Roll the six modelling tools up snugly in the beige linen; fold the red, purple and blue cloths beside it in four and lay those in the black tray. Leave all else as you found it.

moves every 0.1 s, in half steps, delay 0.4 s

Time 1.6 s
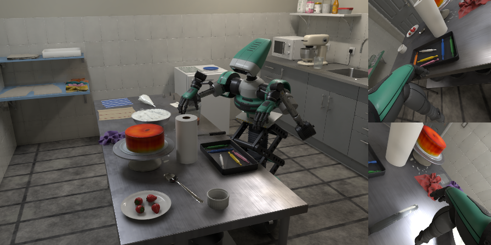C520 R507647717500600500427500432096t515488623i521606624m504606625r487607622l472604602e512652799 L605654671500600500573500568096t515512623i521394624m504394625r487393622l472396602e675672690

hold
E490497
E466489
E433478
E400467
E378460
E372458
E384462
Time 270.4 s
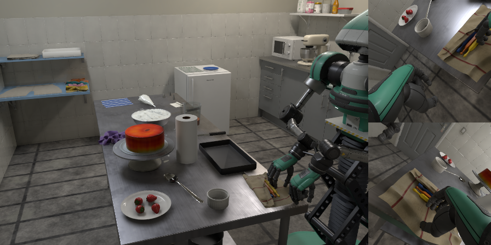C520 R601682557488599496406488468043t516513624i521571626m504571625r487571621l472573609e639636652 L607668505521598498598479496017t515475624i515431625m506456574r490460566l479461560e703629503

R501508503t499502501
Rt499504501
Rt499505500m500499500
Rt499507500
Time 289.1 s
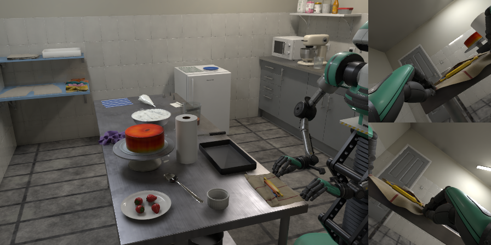C520 R608686585422550462456413478000t515547624i523549625m507548626r487547622l473549609e668639681 L622685539415550485549587509000t514458625i521449626m503451626r488453622l472451609e751649559

R500498500501500498500i496480490 L498498499
R500494500 L498496499
R498490499501500498500 L498492499501500498500
R498486499501500496500 L498488499501500496500
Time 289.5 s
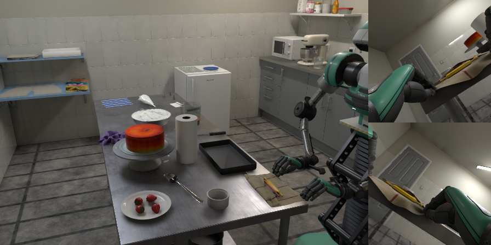C520 R608686585422550462455413478000t513549623i522549625m504548626r487547622l473549609e668639681 L622685539415550485549587509000t514458625i521449626m503451626r488453622l472451609e751649559

R498484499502500494500t506530484e490492509 L498484499500500494500
R498482499502500494500 L498482499
R496484499 L498486499501500496500
R498488499501500498500t502495501i499502500m500502499r500504500l500504500 L498490499501500496500
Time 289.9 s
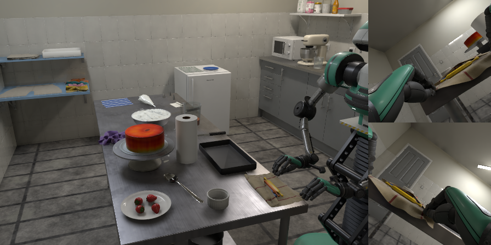C520 R608684585423552462454414477000t513549623i522549625m504548626r487547622l473549609e668639683 L622684539415551486550586509000t514458625i521449626m503451626r488453622l472451609e751648559

R497492501501500498500 L500494500
Rt502495501m500502500
Rt503515494i499489496m501496498
Rt505524488i498484493m501493496
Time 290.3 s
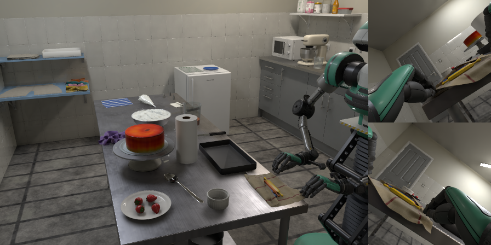C520 R608681585425554463451416476000t513548624i522550625m504549626r487548622l473550609e666637684 L621681539417554486553584509000t514458625i521449626m503451626r488453622l472451609e752648559

Rt504520491i498486495m501494497
Rt504514493i500488495m501495497
Rt505512495i502488496m501495498
Rt503508496i500491496m500496498
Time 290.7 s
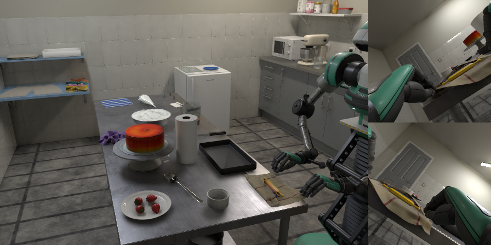C520 R607681585425555463451416476000t513548623i520552626m504550625r487551622l473553609e666637685 L622681539417554486553584509000t514458625i521449626m503451626r488453622l472451609e753648559

Rt503514493i498489495m500495497
Rt503513494
Rt505522489i498485493m501493496
Rt505523488i498484493
hold
Rt505521489i498485493
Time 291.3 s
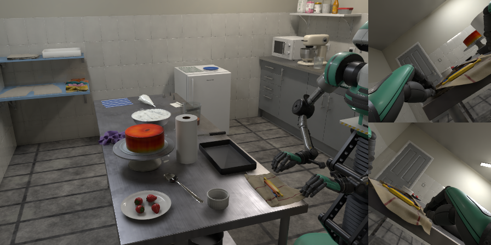C520 R607681585425555463451416476000t513549622i522550625m503550625r487551622l473553609e666637685 L622681539417554486553584509000t514458625i521449626m503451626r488453622l472451609e753648559

Rt506519491i501484493
Rt507518491m502492496
Rt507519491i503484494
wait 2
Rt501501500i496498499m500497499
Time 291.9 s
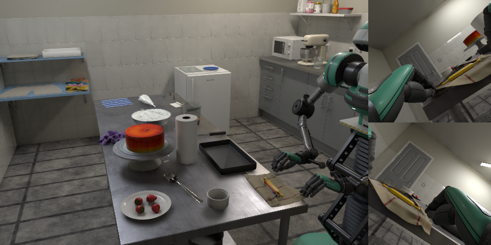C520 R607681585425555463451416476000t511549622i517552626m503552626r487551622l473553609e666637685 L622681539417554486553584509000t514458625i521449626m503451626r488453622l472451609e753648559

Rt501501500
Rt501501500
Rt503513494i497492496m500493496
Rt504512494
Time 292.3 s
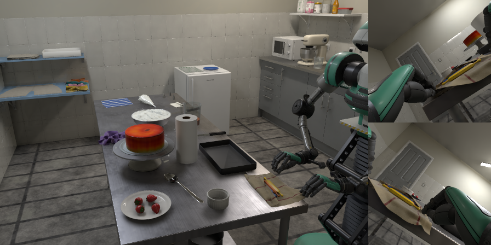C520 R607681585425555463451416476000t515551622i525547624m504552626r487551622l473553609e666637685 L622681539417554486553584509000t514458625i521449626m503451626r488453622l472451609e753648559

Rt504512494
Rt505517492i499489495m502492496
Rt506520490i499488495m502491496
hold
Rt503514493i496492496m501492496
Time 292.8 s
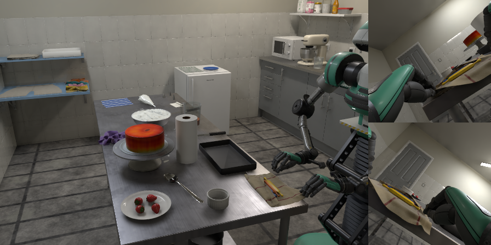C520 R607681585425555463451416476000t512551622i521548624m503552626r487551622l473553609e666637685 L622681539417554486553584509000t514458625i521449626m503451626r488453622l472451609e753648559

Rt501496502i496503501m500497499
Rt501496501i496502500
Rt504513494i498492496m500492496
Rt504513494i498491496
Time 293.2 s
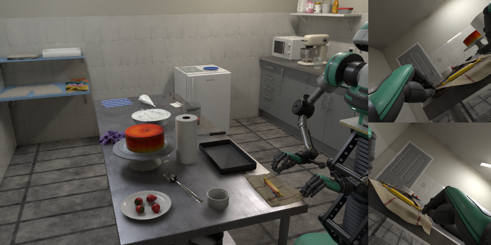C520 R607681585425555463451416476000t514552621i523547624m504552626r487551622l473553609e666637685 L622681539417554486553584509000t514458625i521449626m503451626r488453622l472451609e753648559

Rt505519490i498489495m501491495
Rt504514493i498491496m502492496
Rt505512494i499492496
Rt505515493i499491496
Rt505517491i499490495m501491495
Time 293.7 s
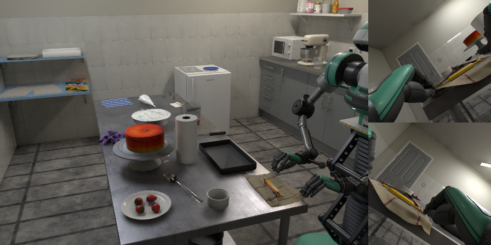C520 R607681585425555463451416476000t512552621i521547624m503552626r487551622l473553609e666637685 L622681539417554486553584509000t514458625i521449626m503451626r488453622l472451609e753648559

Rt506518490i499489495m501490495
Rt506517491i499490495
Rt505518490i497490495
Ri498489495
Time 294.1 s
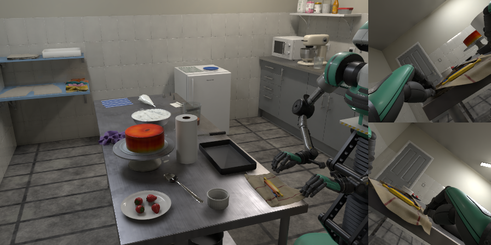C520 R607681585425555463451416476000t512552621i521547624m504553626r487551622l473553609e666637685 L622681539417554486553584509000t514458625i521449626m503451626r488453622l472451609e753648559

Rt506521489i500488494m501489495
Rt509522488
Rt509519490i502489495
hold
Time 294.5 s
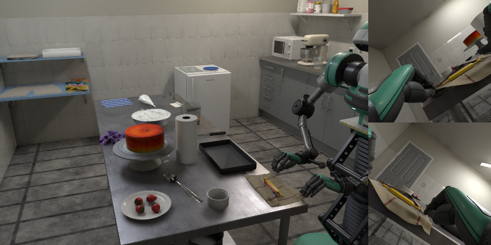C520 R607681585425555463451416476000t510552621i518546624m503555627r487551622l473553609e666637685 L622681539417554486553584509000t514458625i521449626m503451626r488453622l472451609e753648559

hold
Rt508518491i501490495m502488494
Rt508517492i501491496m502488495
hold
Rt506516492i499492496m502490495
Rt507512495i501494498m503491496
hold
Ri501494497
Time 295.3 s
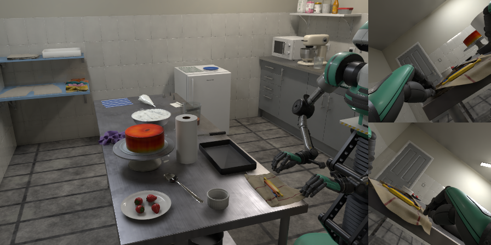C520 R607681585425555463451416476000t511551621i519546624m502554626r487551622l473553609e666637685 L622681539417554486553584509000t514458625i521449626m503451626r488453622l472451609e753648559

Rt506508497i501495498m501491496
Rt506510495i500495497m500491495
Rt506514493i499493496m500489494
Rt505515493m501490495
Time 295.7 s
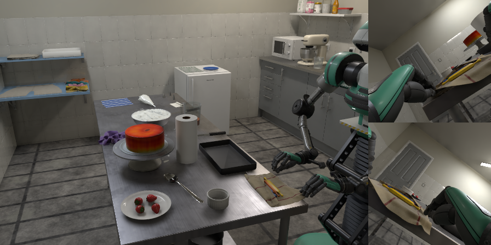C520 R607681585425555463451416476000t511551621i520546624m504555627r487551622l473553609e666637685 L622681539417554486553584509000t514458625i521449626m503451626r488453622l472451609e753648559

Rt507522488i499489494m502488494
hold
Ri499489495
Rt508522487
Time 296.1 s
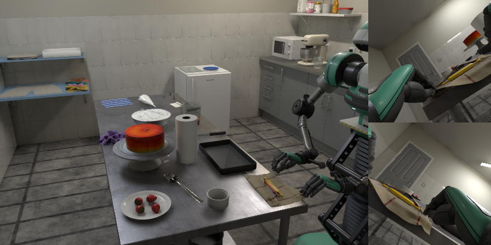C520 R607681585425555463451416476000t511551621i520545623m503554627r487551622l473553609e666637685 L622681539417554486553584509000t514458625i521449626m503451626r488453622l472451609e753648559

Rt507521488
Rt506518491i498492496m500488494
hold
Rt506517492
Rt509515493i502493497m503488495
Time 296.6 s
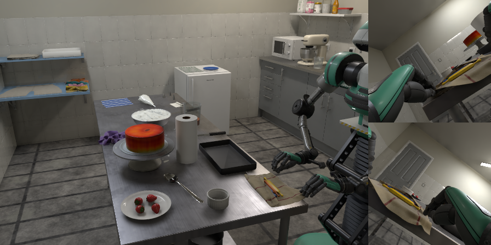C520 R607681585425555463451416476000t512552621i521544623m504555627r487551622l473553609e666637685 L622681539417554486553584509000t514458625i521449626m503451626r488453622l472451609e753648559

Rt509514494i502494498m503489495
Ri501494497
Rt506511495i500495497
Rt505509496i499496498m501490495
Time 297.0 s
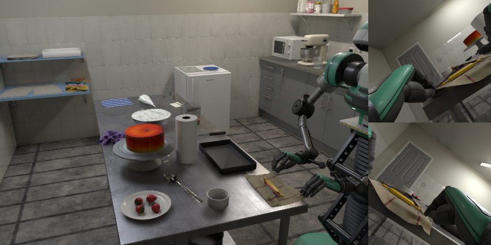C520 R607681585425555463451416476000t509552621i519544623m502555627r487551622l473553609e666637685 L622681539417554486553584509000t514458625i521449626m503451626r488453622l472451609e753648559

R508500501499500502500t506515493i499494497m501489494
R518500504498500506500t506517492i499493497m501488494
R526500505498500506500t507515493m502489495
R528500505498500506500t507514494i500494497
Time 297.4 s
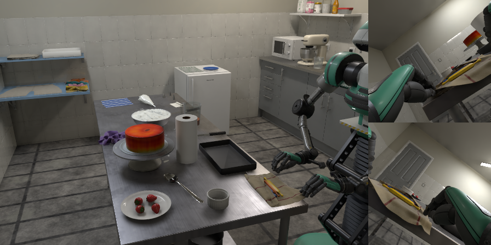C520 R607681585425555463451416476000t511552621i521545623m503555627r487551622l473553609e666637685 L622681539417554486553584509000t514458625i521449626m503451626r488453622l472451609e753648559

R520500505498500506500t506511495i499495498m502490495
Rt506512495
Rt506512494
Rt506509496i500496498m501490495
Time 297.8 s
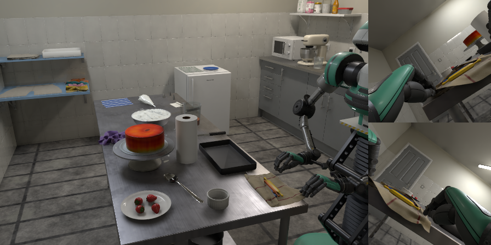C520 R612680586423551462454414477000t511552621i521544623m503555627r487551622l473553609e668638685 L622681539417554486553584509000t514458625i521449626m503451626r488453622l472451609e753648559

Rt506508497
Rt506511495i500495497
Rt506514494i499494497m502489495
R501502498t505507496i500499499m501494496r500504500l499503500
R499506497t504488502i501514503m500508500r500511501l497513501
R498512495t504474504i501525503m500516499r500522501l499518501
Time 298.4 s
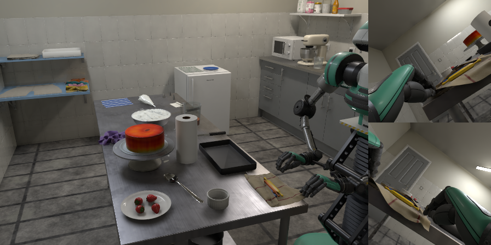C520 R613681587422550462455413478000t511552621i521544623m503555627r487551622l473553609e669638685 L622681539417554486553584509000t514458625i521449626m503451626r488453622l472451609e753648559

R496518492t503468504i501527503m501519499r500517500l501520500
R498520493t504472503i500523501r501509499
R498520493t501486500i499511500m501507499r500507499l501508499
R494516492t500494500
R490512492
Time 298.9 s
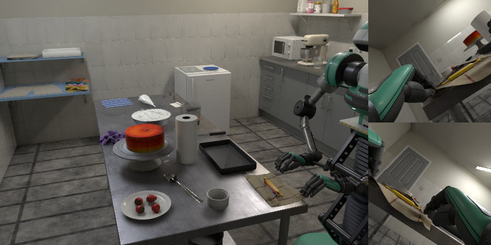C520 R613682586422550462455413478010t514538623i522560625m503566627r487567623l471568611e669639683 L622681539417554486553584509000t514458625i521449626m503451626r488453622l472451609e753648559

R485510495
R483506494
R483502494
R484502497
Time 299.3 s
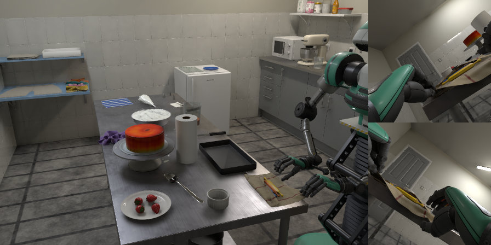C520 R612686584422550462455413478043t515518624i521576626m504576625r487576622l472579610e669640680 L622681539417554486553584509000t514458625i521449626m503451626r488453622l472451609e753648559

R485502495
R485498495
R485494495
R489492496
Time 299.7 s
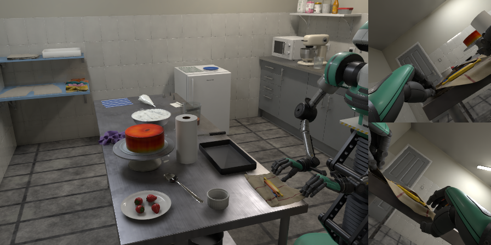C520 R608688583422550462455413478044t515517625i521576626m504576625r487577622l472579610e668640678 L622681539417554486553584509000t514458625i521449626m503451626r488453622l472451609e753648559

R494488498
R500484500
R502482501
R502482501
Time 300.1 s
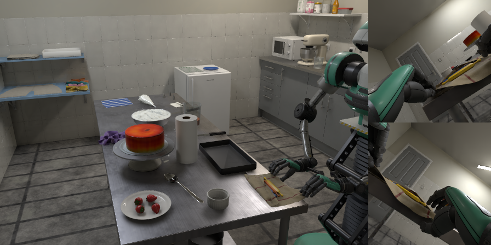C520 R605687582422550462455413478044t515517625i521576626m504576625r487577622l472579610e667640677 L622681539417554486553584509000t514458625i521449626m503451626r488453622l472451609e753648559

R499486502
R498490499
R498494499
hold
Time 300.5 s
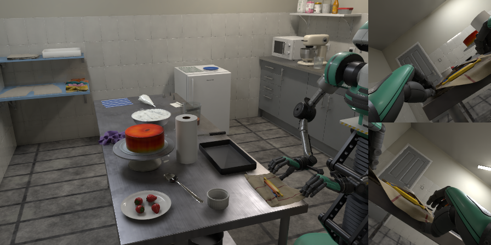C520 R605684582422550462455413478044t515517625i521576626m504576625r487577622l472579610e666639679 L622681539417554486553584509000t514458625i521449626m503451626r488453622l472451609e753648559

R500498500
hold
hold
hold
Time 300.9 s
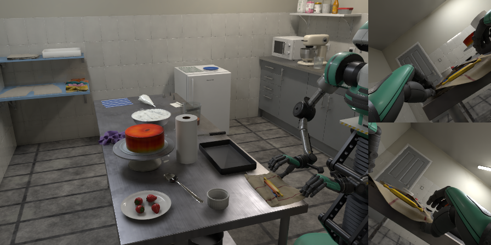C520 R605682582422550462455413478044t515517625i521576626m504576625r487577622l472579610e666639680 L622681539417554486553584509000t514458625i521449626m503451626r488453622l472451609e753648559

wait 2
R502502501t500506500i500494500m500495500r500495500l500497500
R506506502t500512500i500489500m500490500r500490500l500491500
R508508503t500514500i500486500m500488500r500488500l500489500
R507508505i500493500m500493500r500493500l501489500
R505508504i500495500m500495500r500494500l501495500
R503508503t500502499i500496499m500499500r500493500l500493500
Rt501507498i500493498m500497499r500492500l500492500
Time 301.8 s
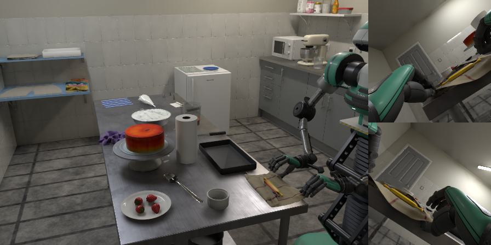C520 R605683582422550462455413478030t515524625i521568626m504569625r487570622l472573610e667639680 L622681539417554486553584509000t514458625i521449626m503451626r488453622l472451609e753648559

R502502501t500501500i500500499m500498500r500500499l500499500
Ri500502500r500503500
hold
hold
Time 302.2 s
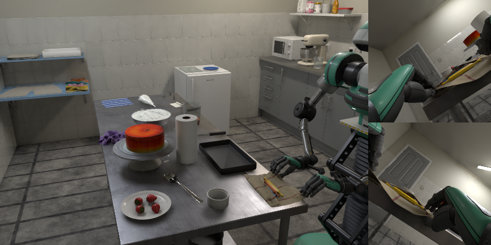C520 R606685583422550462455413478015t515532624i521560625m504563625r487560622l472563610e667640680 L622681539417554486553584509000t514458625i521449626m503451626r488453622l472451609e753648559

hold
hold
hold
hold
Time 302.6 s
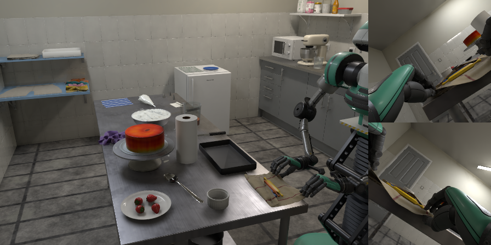C520 R607685583422550462455413478013t515533624i521561625m504561625r487562622l472564610e667640679 L622681539417554486553584509000t514458625i521449626m503451626r488453622l472451609e753648559

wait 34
Rt500505500i500496501m500495500r500494500l500494500
R502502501
R503502499t500505500i500495500m500495500r500494500l500493499
R503502499t500505500i500493500m500494500r500494500l500494499
R503502499t500505500i500493500r500494500l500494500
R504502501t500506499i500491498m500494499r500494499l500495500
Rt500507499i500493498m500494499r500494499l501495500
Rt500507499m500494499
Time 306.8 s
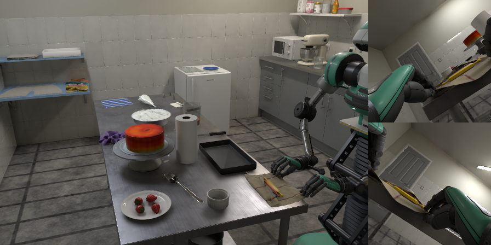C520 R607685583422550462455413478005t515537625i521557626m504556626r487556622l472556609e667640679 L622681539417554486553584509000t514458625i521449626m503451626r488453622l472451609e753648559

Rt500505498i499496498m500499499
Rt501510496i499493497m500497498
Rt502515495i499491497m500496498
R500502500499500497500t502516495i499492497
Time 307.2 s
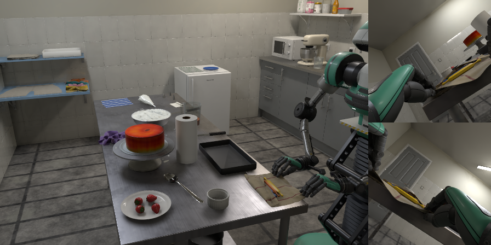C520 R607685583422550462455413478000t515539625i522552626m504551626r487548621l472550609e668640679 L622681539417554486553584509000t514458625i521449626m503451626r488453622l472451609e753648559

hold
Rm501496498
hold
hold
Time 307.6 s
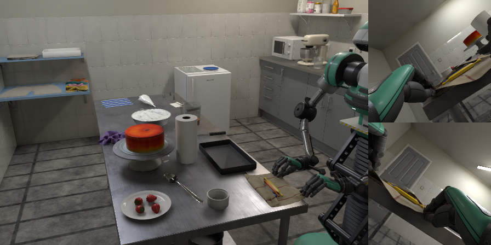C520 R607685583422550462456413478000t514539625i522550626m504550626r487547621l473549609e668640679 L622681539417554486553584509000t514458625i521449626m503451626r488453622l472451609e753648559

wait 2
Rt503517494i498489496m500495498
R499500502t504527488i498484493m501492496
R499496502503500499500t506535482i497479490m501490494
R499492502503500497500t506535482i499479490
R502488501501500496500
R504486501501500496500
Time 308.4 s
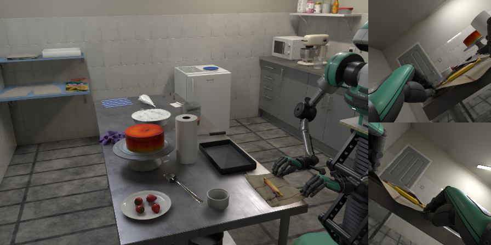C520 R608685583423550462455414478000t513541625i520551626m504550626r487547622l473549609e668640680 L622681539417554486553584509000t514458625i521449626m503451626r488453622l472451609e753648559

R503486503501500496500
R501488504501500496500
R499492502
R499494502
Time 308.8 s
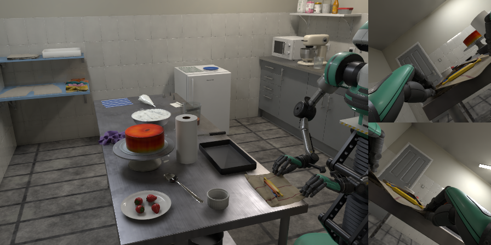C520 R608683583424553463453415477000t513542625i522550626m504551626r487547621l473549609e668639682 L622681539417554486553584509000t514458625i521449626m503451626r488453622l472451609e753648559

hold
hold
hold
hold
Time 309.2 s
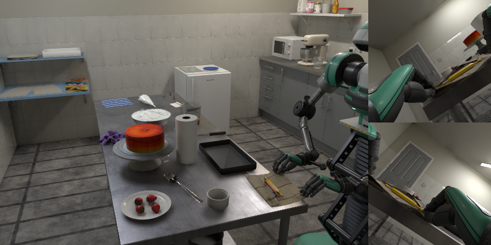C520 R608681584425554463451416476000t513542625i522550626m504551626r487547621l473549609e667638683 L622681539417554486553584509000t514458625i521449626m503451626r488453622l472451609e753648559

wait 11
R498496499503500497500e490494505 L498496499501502496500
R496490499505498493500e488490509 L496492501501502492500
R494484500507496487500 L492486499502504488500
R490478499508496484500 L491478497502504482500
R486474497511494481500 L487474495502506475500
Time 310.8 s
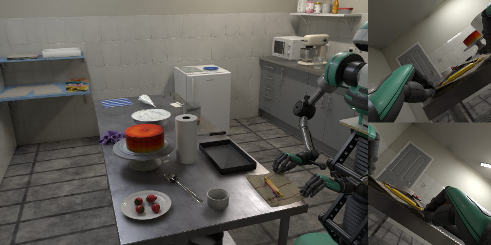C520 R608681584425555463451416476000t513542625i522550626m504551626r487547621l473549609e667638684 L622681539417554486554584509000t514458625i521449626m503451626r488453622l472451609e753648558

R482468496512494477500 L483470494503506473500
R482468496515494476500 L481470493504506472500
R480470495516494474500 L480472495504506472500
R479472493516494474500 L480472495504506472500
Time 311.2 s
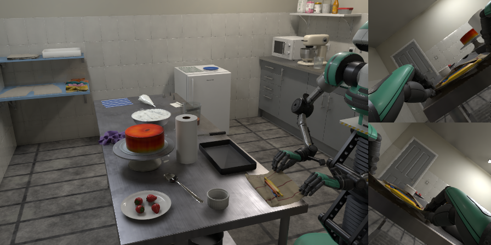C520 R606678584431563464444423470000t513542624i522550626m504551626r487547621l473549609e664635687 L620678539423563489563577509000t514458625i521449626m503451626r488453622l472451609e753648553

R477472492515494476500t506534482 L480472495502506471500
R477476492515494476500 L477474494502506469500
R477478494516494474500e454464492 L475476493502506469500
R477480494516494474500e453462488 L475480491502506471500e437494450
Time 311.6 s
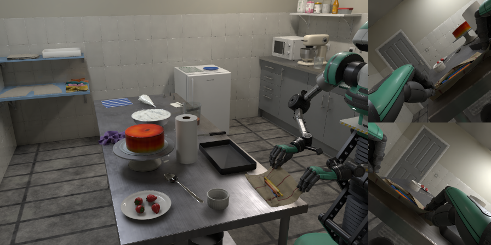C520 R603672583446578469433438460000t513542624i522550626m504551626r487547621l473549609e659629690 L617673538437578494577563507000t514458625i521449626m503451626r488453622l472451609e749649543

R475480491516494474500 L475482493502506471500e434490458
R475484491517496474500 L474484491502504471500e429488467
R474486491517496474500 L474486491500504470500
R475490491517496476500 L473488493500506470500
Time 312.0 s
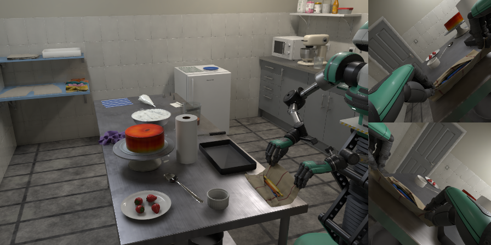C520 R599668582462589476425455451000t513542624i522550626m504551625r487547621l473549609e650623688 L612668537455589497589545505000t514457625i521449626m503450626r488453622l472451609e737649533

R475488491515494476500 L472486495501506473500
R477488492514494477500 L474486495500504475500
R479486493513496481500 L479488495500504477500
R483488494512498485500 L481488493499504478500
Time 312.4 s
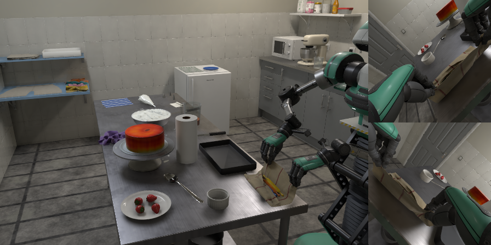C520 R593665580481598488420478444000t513543624i522551626m504551625r487547621l473549609e642617683 L607665535478598499598522501000t514457625i521449626m503450626r488453622l472451609e722646527

R485488495512496485500 L483488494500504481500
R485490495511496487500 L484488497500504483500
R483488494511496487500 L484490497499504485500
R482488496511498487500 L484490497499504485500
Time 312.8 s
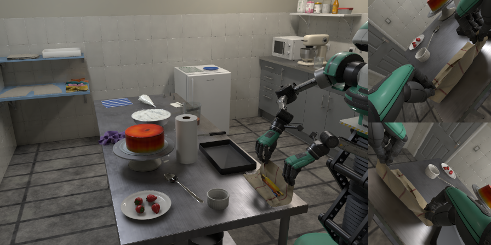C520 R590663579494600496420493440000t513543624i522550626m504551625r487547621l473549609e637612676 L603664534493600500600507498000t514457625i521449626m503450626r488453622l472451609e709641525

R485488495511496487500 L486488497499504485500
R487490495508496488500 L488490498499504485500
R489490496507498492500 L490492499500502487500e469476491
R494494498506498494500 L492494499499502491500e480478485
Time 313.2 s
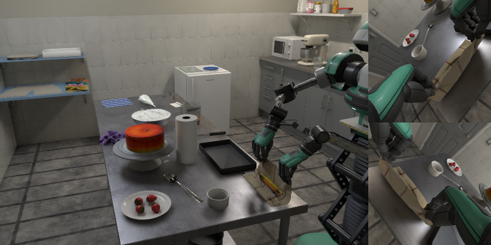C520 R587661578505600504422506438000t513543624i522551626m504551625r487547621l473549609e633610670 L600662533506600500600494496000t514457625i521449626m503450626r488453622l472451609e700637524

R496496499 L495496496e488482485
R498498499501500498500 L498496499501500498500e494490492
R500498500
hold
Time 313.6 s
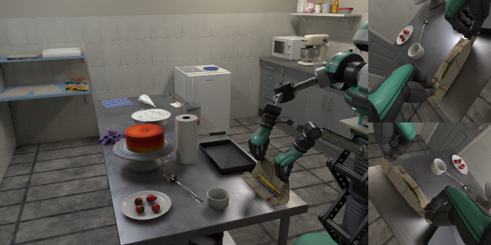C520 R585659577512599510424516437000t513543624i522551626m504551625r487547621l473549609e631608665 L598660533516599499598484493000t514457625i521449626m503450626r488453622l472451609e694632523

hold
hold
hold
L501500498
